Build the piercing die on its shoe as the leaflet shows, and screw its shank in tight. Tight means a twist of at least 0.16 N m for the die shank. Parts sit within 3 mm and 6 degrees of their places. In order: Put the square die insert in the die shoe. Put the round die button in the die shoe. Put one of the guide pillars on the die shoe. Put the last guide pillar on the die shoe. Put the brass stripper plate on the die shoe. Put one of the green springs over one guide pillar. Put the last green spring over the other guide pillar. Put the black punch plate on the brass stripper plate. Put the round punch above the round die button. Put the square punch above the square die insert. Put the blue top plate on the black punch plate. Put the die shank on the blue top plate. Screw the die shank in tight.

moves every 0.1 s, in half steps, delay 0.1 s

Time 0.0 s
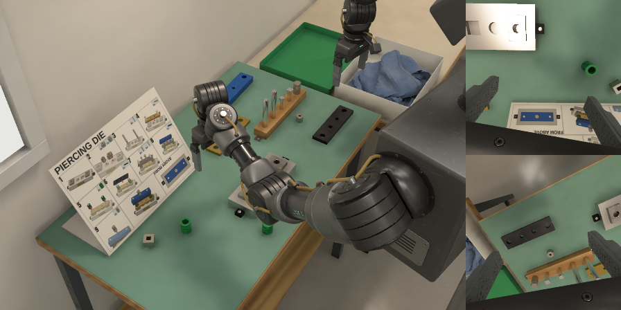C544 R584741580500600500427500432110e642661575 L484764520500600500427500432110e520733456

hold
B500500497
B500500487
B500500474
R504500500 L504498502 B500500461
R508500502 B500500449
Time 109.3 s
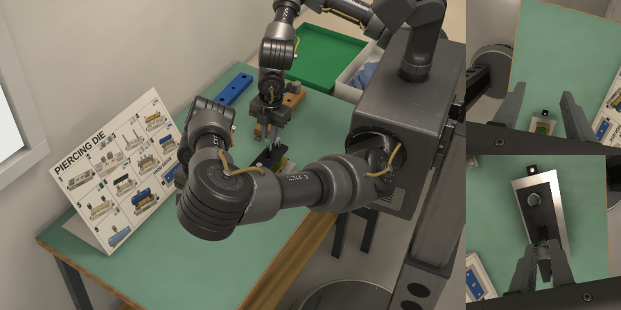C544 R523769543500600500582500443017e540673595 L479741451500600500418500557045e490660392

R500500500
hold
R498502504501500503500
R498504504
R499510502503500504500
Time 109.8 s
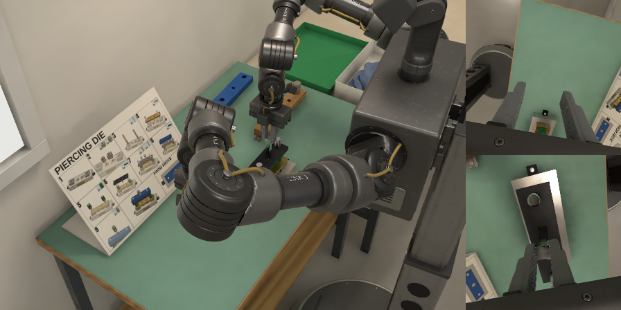C544 R523769543499600500582501443017e540674595 L479741451500600500418500557045e490660392

R500514500
R500516500
R500514500
hold
hold
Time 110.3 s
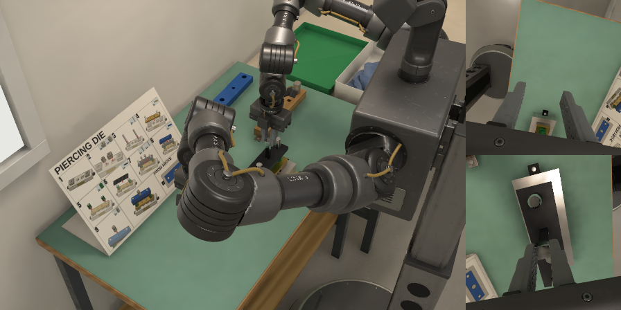C544 R523773543498600501582502443017e539676594 L479741451500600500418500557045e490660392

hold
R502516501
R500534500
R500552500
R500554500
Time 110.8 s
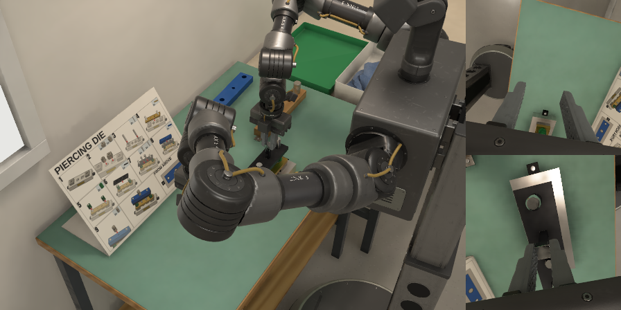C544 R523778543498600501582502443017e538681594 L479741451500600500418500557045e490660392

R500546500
R501534498
R501522498
R501518498
R498512499
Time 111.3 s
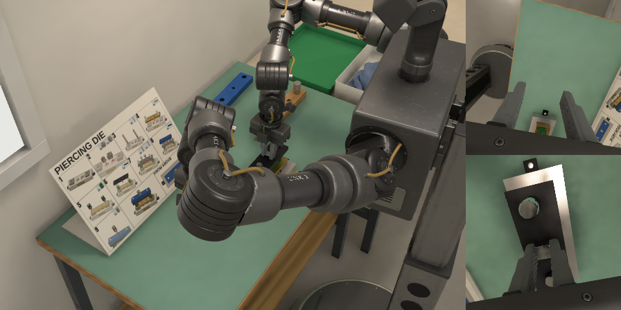C544 R523786543498600501582502443017e536688593 L479741451500600500418500557045e490660392

hold
hold
R498504499500500500515
hold
hold
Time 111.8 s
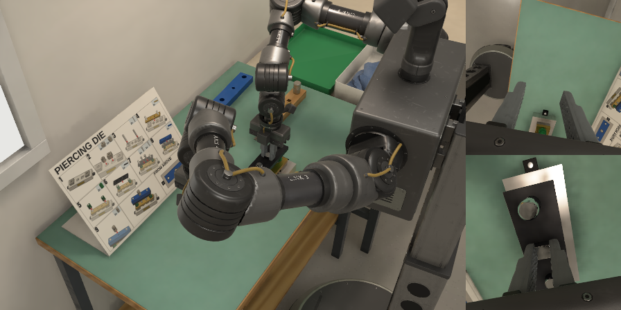C544 R523786543498600501582502443018e536688593 L479741451500600500418500557045e490660392

hold
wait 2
R500498500
R502484501e503480499
R502464505
R499442524
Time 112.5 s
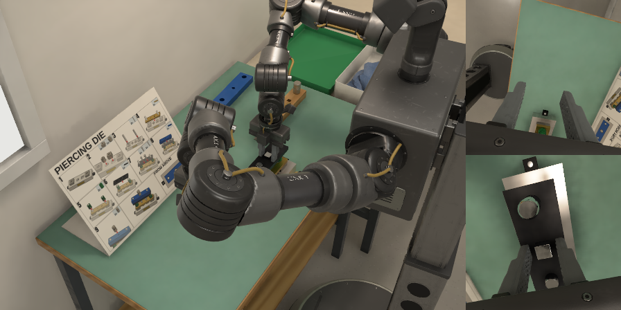C544 R523785543498600501582502443032e537685593 L479741451500600500418500557045e490660392

R496432545500502500500
R493438572
R495456591
R497490606500502500500
R502522608e551512577
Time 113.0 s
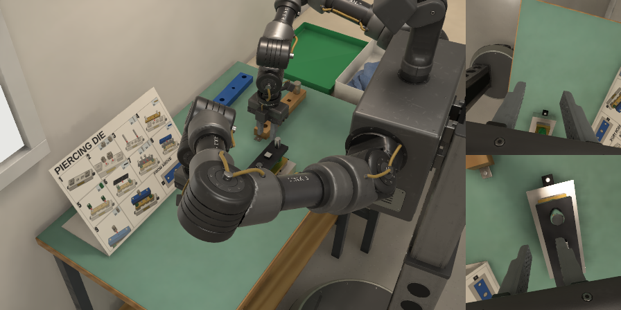C544 R522772557498600501582502442032e547676608 L479741450500600500418500557045e490660392

R505552603500502500500e546532570
R505566594500502500500e539544560
R504574587e534554553
R501570579500502500500e531550542
R501556561
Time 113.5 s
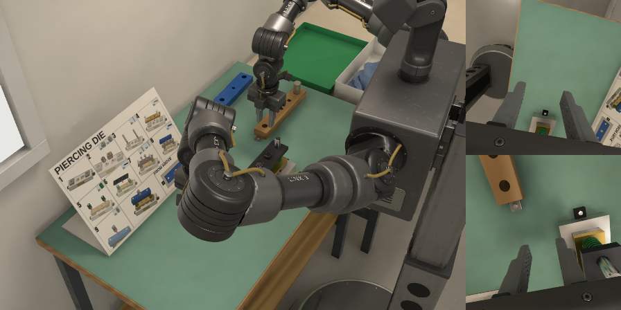C544 R523785580498600501581502441032e556686622 L479741451500600500418500557045e490660392

R500540540
R499518520
hold
hold
hold
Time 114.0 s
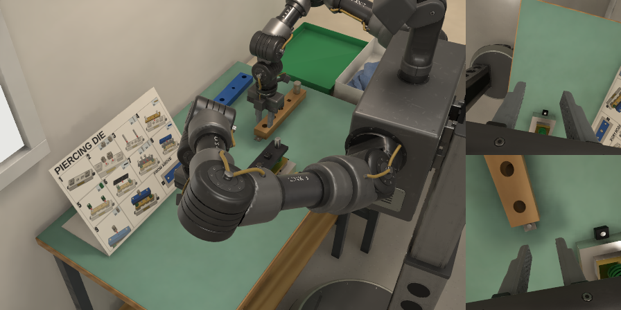C544 R523792587498600501581502441032e558690624 L479741451500600500418500557045e490660392

hold
B500500506
B500500520
B500500537
L501500494 B500500547
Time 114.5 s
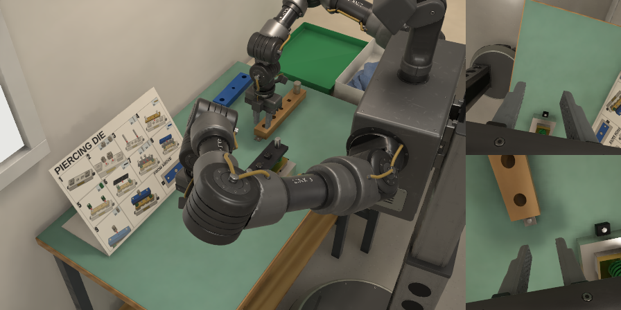C544 R518793583498600501583502445032e552690622 L481741445500600500415500553045e495660386

R498498495 B500500545
B500500531
hold
R503502508 L500498509
hold
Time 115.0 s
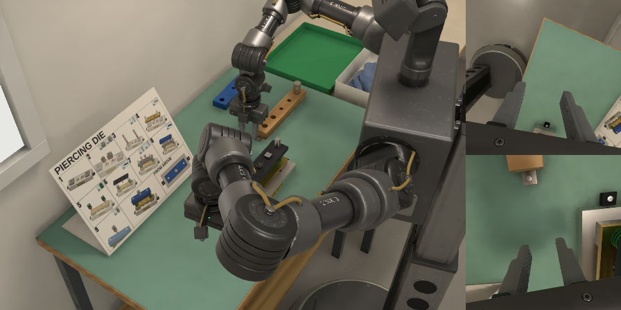C544 R509792574498600501588502453032e540690616 L486741432500600500411500545045e505660376

hold
hold
hold
hold
hold
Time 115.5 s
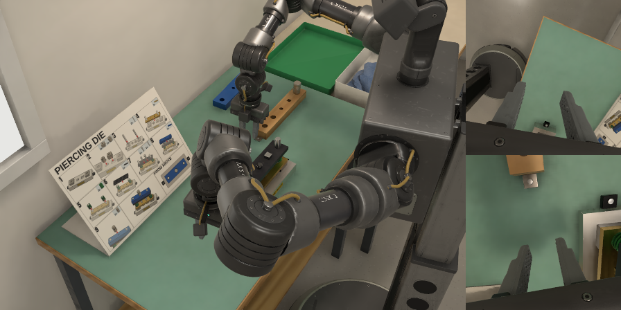C544 R510792574498600501588502453032e540690616 L486741433500600500411500545045e505660376

hold
R496500521500500500540
R492500543500502500540
R488502574500502500540
R484506599500502500533
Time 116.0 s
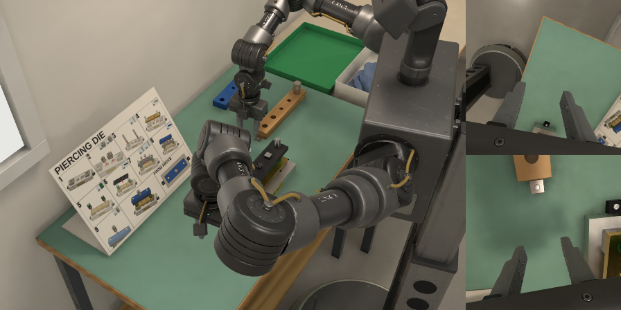C544 R508792581498600501588502452059e543690620 L486741433500600500411500545045e505660376

R482506616500502500500
R481504624e541496538
R480502626500504500500e539500535
R481502624e534514530
R482504625e528522525
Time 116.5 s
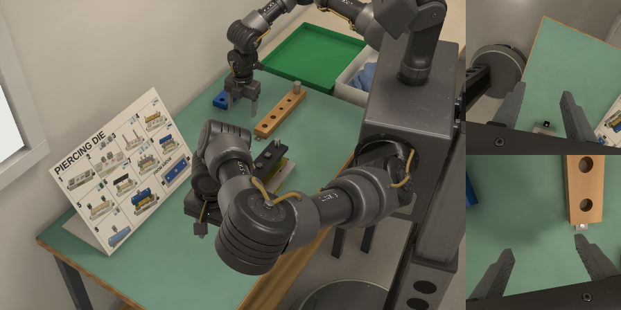C544 R504793610499600500587501450078e553691629 L486741433500600500411500545045e505660376

R483508628500502500500e519522516
R482508625e511524510
R484508622500502500500e503530504
R482508621
R483512619503502499500
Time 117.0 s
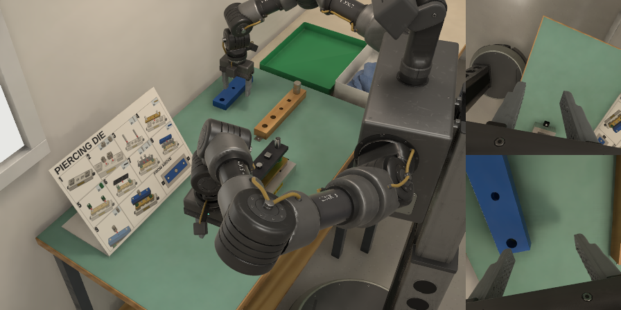C544 R500796640499600499586500449078e555697631 L486741433500600500411500545045e505661376

R485516606
R489526586500502500500e456558458
R492534552500502500500
R496536522
R497526505
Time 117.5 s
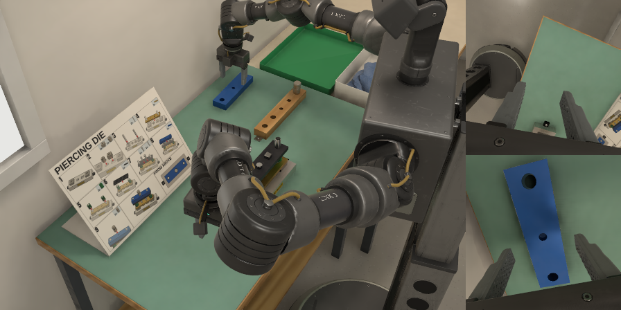C544 R498802657500600499585500448078e546709623 L486741433500600500411500545045e505660376

hold
hold
hold
hold
R498512499
R499526497
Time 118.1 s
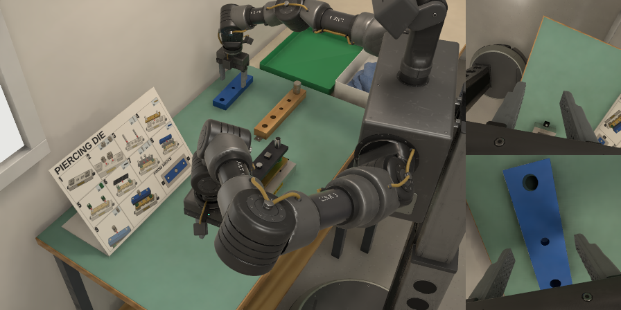C544 R498803657500600500585500448078e546711622 L486741433500600500411500545045e505660376

R501540498
R500546500
R500542500
R501534498
hold
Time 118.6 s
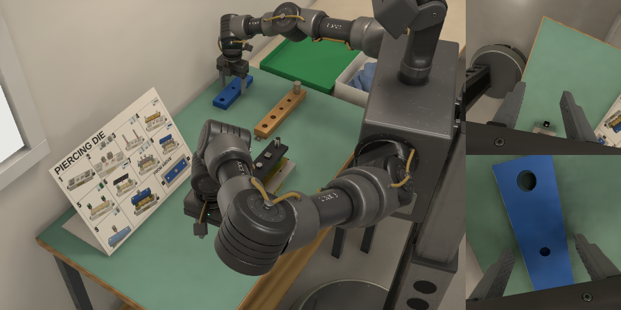C544 R497812657500600500585500448078e543720617 L486741433500600500411500545045e505660376

R500506500
hold
hold
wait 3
R502500501
hold
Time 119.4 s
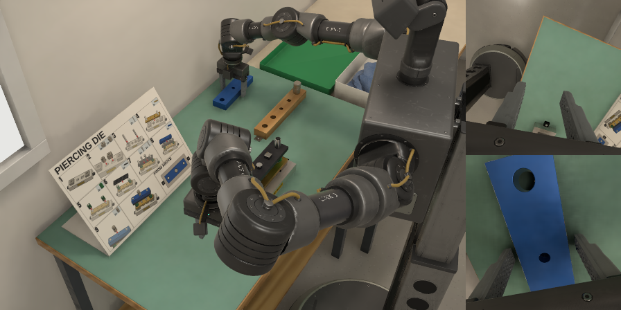C544 R498814657500600500585500448078e543720617 L486741433500600500411500545045e505660376

hold
hold
R500500500500500500467
hold
hold
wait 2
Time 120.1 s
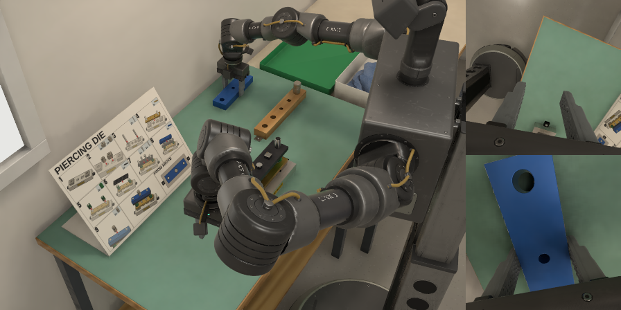C544 R498814657500600500585500448056e543720617 L486741433500600500411500545045e505660376

hold
R501492498
R502476492
R507462472500502500500
R512450445
R519446418500502500500
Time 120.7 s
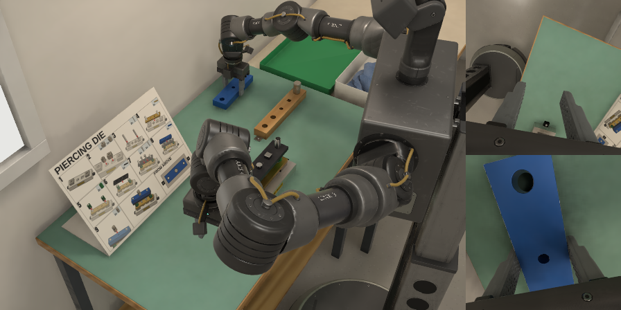C544 R499810654500600500585500447056e548712624 L485741433500600500411500545045e505660376

R522438402
R524440394499502502500
R526444390e536454531
R525450387
R525454387498502499500
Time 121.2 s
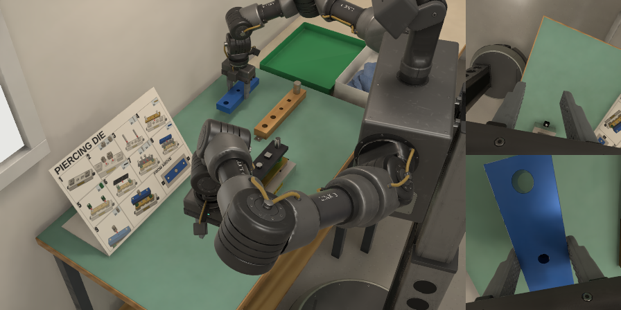C544 R503798631499600501584501446056e559701634 L486741433500600500411500545045e505660376

R523456382
R521454381e487474491
R521454381e474458480
R524456385e467460472
R522458384499502497500e461462467
